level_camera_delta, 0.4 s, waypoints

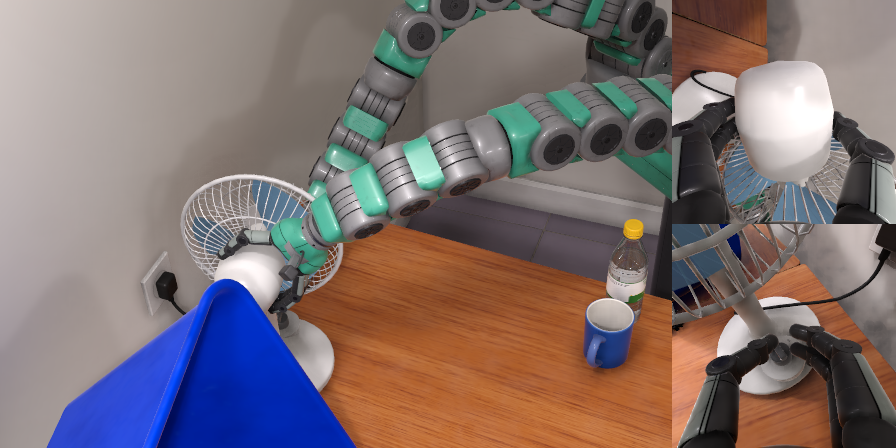R -214 1394 1377, -50 55 -67, -73 15 67, 12, tips 0 -15 146, 12 14 146, -12 14 146. L -221 1209 1241, -72 68 12, -63 -72 28, 96, tips 0 58 147, 12 -55 147, -12 -55 147. Camera 1481, -5 67 75, 100 8 0

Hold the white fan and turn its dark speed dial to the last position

R498503496500500500501t500500500i500500501m500500501 L499500500500500500484t500471499i500526499m500526499
